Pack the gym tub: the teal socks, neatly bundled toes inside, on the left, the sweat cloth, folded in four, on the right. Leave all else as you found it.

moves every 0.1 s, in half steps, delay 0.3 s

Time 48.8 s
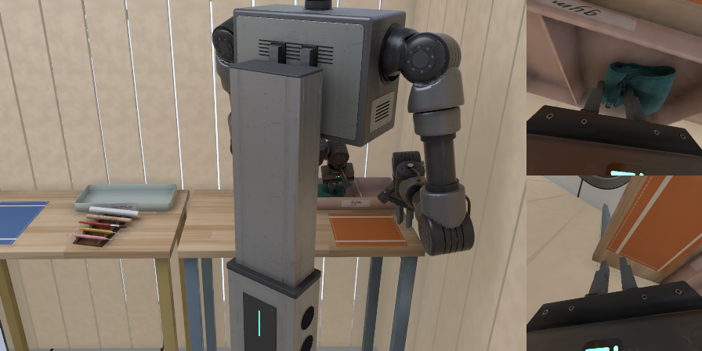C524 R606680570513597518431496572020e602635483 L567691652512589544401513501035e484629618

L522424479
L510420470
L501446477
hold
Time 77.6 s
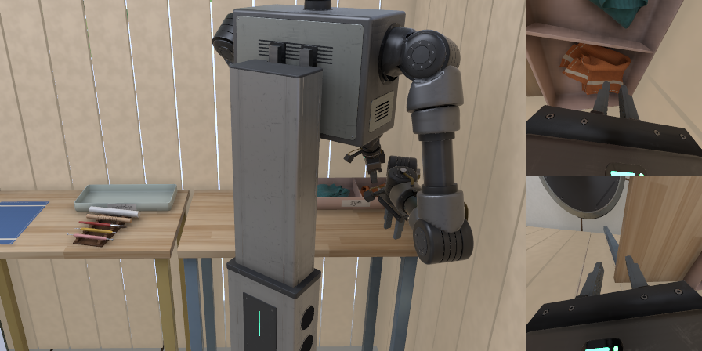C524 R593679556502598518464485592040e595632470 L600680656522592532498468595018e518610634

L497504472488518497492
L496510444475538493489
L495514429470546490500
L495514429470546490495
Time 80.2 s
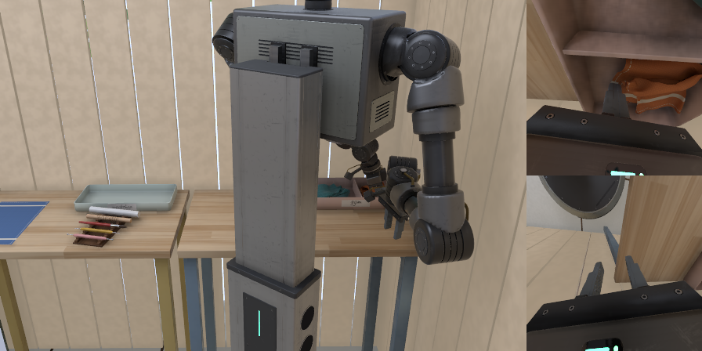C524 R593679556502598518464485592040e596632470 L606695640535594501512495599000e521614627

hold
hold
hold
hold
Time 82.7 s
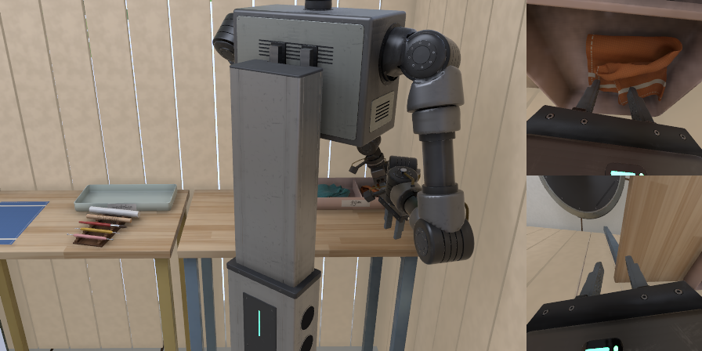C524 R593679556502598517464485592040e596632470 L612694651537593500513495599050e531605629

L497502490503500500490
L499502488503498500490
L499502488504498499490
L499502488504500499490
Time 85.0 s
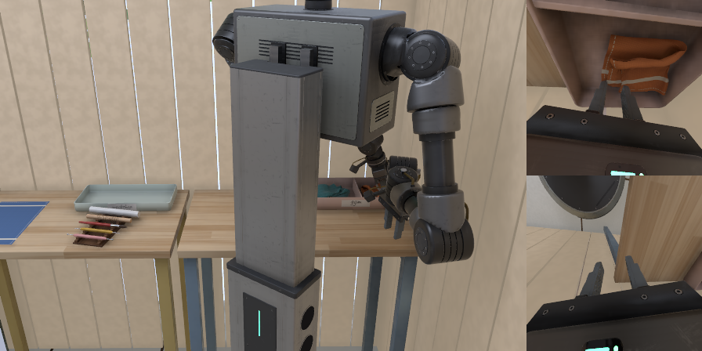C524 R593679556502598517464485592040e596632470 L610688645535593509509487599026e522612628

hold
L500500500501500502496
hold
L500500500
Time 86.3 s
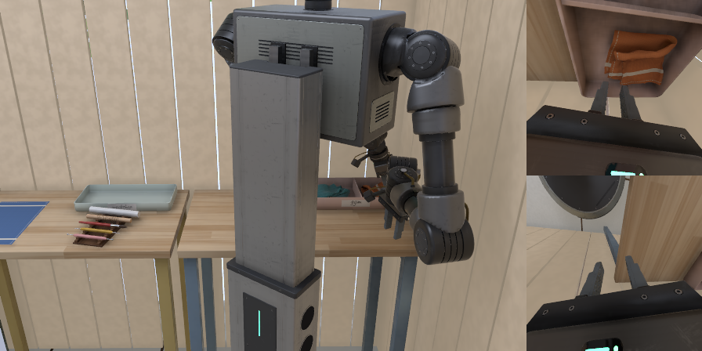C524 R593679556502598518464484592040e596633470 L611684645535593510510485598029e522612629

L500540500490504500500
L500534500491502502500
hold
L500506500500500500490
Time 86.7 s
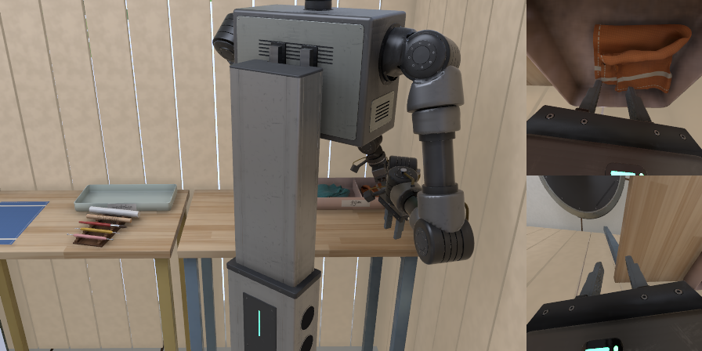C524 R593679556502598517464485592040e596633470 L614692648540592498519494598044e528607630

L499502498
L499502496503498500490
L501502494503498500490
L502502493504498499490
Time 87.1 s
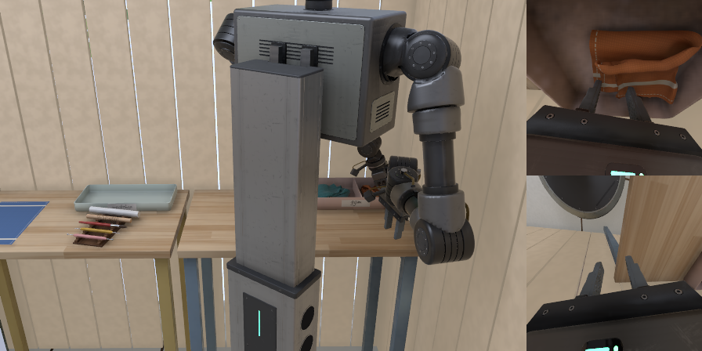C524 R594679556502598518464484592040e596633470 L614695648540592496520496598039e534604628

L501502494507498500490
L500502493509498498500
L499502496506500498490
hold
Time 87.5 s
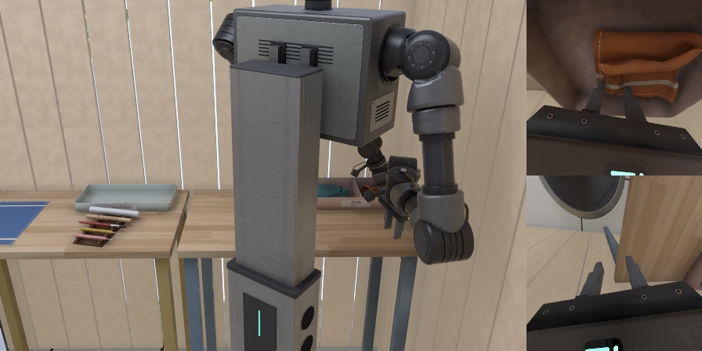C524 R593679556502598518464485592040e596633470 L614695647540592498519494598026e532606628

L500502500500500500497
hold
hold
hold
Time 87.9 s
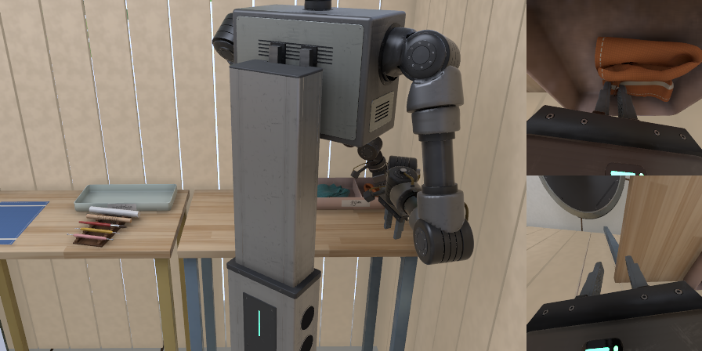C524 R593679556502598518464485592040e596633470 L614695646541591501518490598011e529608628

hold
L499478498501498502503
L496454498505494504507
L488432494510486507500
L479424485515480511507
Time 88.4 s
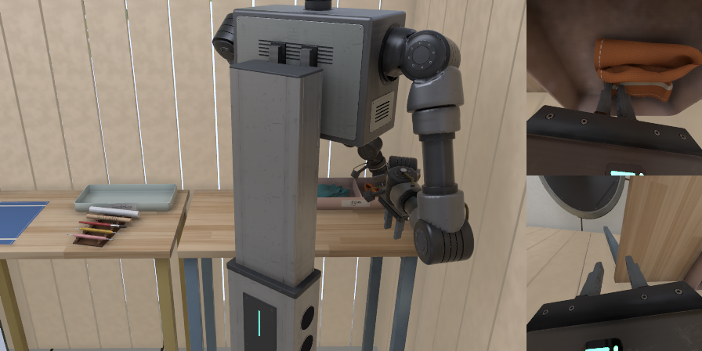C524 R593679556502598518464485592040e596633470 L614695646540591501518491598011e529608628

L469424475517476513500
L463430463517478513509
L450446445513484508500
L441462429510490503509
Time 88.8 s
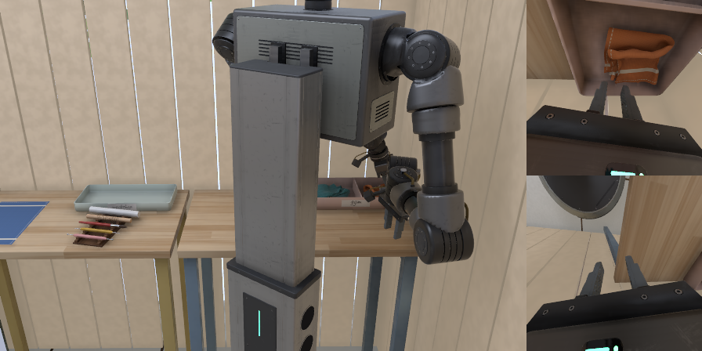C524 R593679556502598517464485592040e596633470 L611681644535593513508483598025e522612629

L432472424507494500500
L432472421506496498508
L433474423506496498500e456562376
L434474420507494500509e445556371
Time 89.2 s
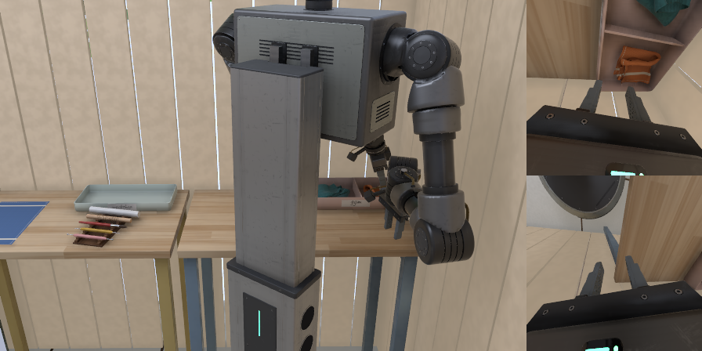C524 R594679556502598517464485592040e596633470 L600671632529593524499475597043e515620622

L431474419507494500500
L434476424507494500500
L458484449
hold
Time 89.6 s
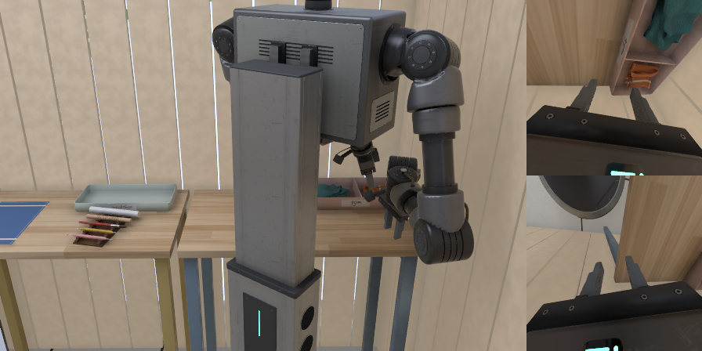C524 R594679556502598518464484592040e595632470 L586665617530591529495471595060e506632599

hold
L503502500
hold
hold
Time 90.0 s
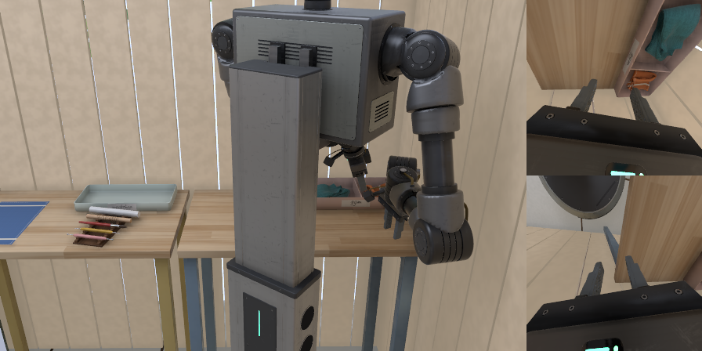C524 R593679556502598518464485592040e595632470 L579662608530590532493468595060e498636587

hold
hold
hold
hold
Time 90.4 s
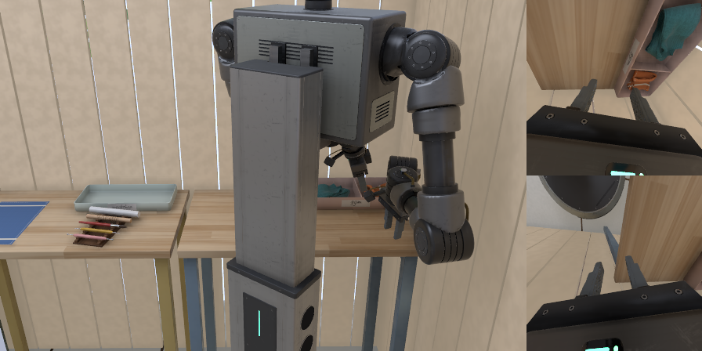C524 R593679556502598518464485592040e596632470 L579662608530590532493468595060e498636587

hold
hold
hold
hold
hold
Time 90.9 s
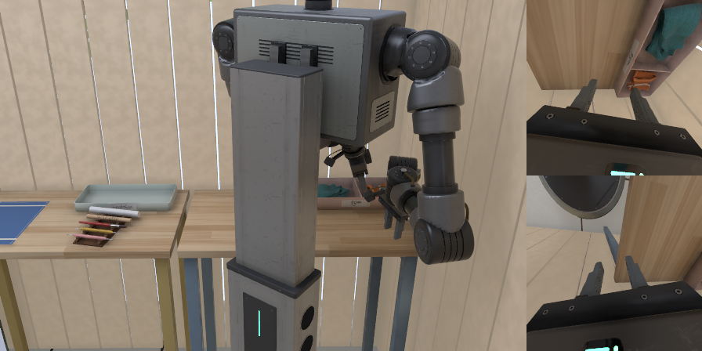C524 R593679556502598518464485592040e596632470 L579662608530590532493468595060e498636587

hold
hold
hold
hold
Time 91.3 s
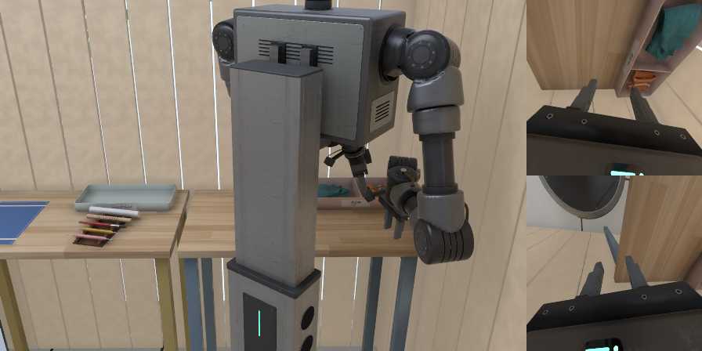C524 R593679556502598518464485592040e596632470 L579662608530590532493468595060e498636587

done
